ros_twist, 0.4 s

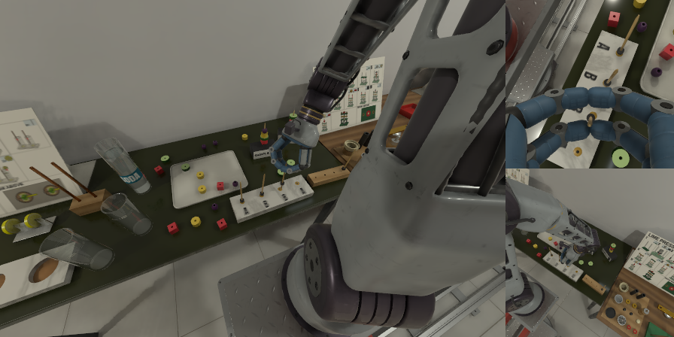R 577 -38 147, -22 47 -85, 91 42 0, 0, tips 18 -6 130, 18 5 129, -18 8 131, -18 -8 131. Base. Head -21 48. Camera 305 162 519, 62 -24 -75, -36 -93 0

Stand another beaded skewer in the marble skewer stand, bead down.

twist: {linear: {x: 0.010, y: 0.007, z: -0.014}, angular: {x: 0.00, y: 0.00, z: 0.00}}
gripper: {position: 0.000}
thumb: {thumb_x: 0.000, thumb_y: 0.000, thumb_z: 0.000}
index: {index_x: 0.000, index_y: 0.000, index_z: 0.000}
middle: {middle_x: 0.000, middle_y: 0.000, middle_z: 0.000}
ring: {ring_x: 0.000, ring_y: 0.000, ring_z: 0.000}
cmd_vel: {linear: {x: 0.000, y: 0.000}, angular: {z: 0.000}}
head: {pan: 0.00, tilt: 0.00}
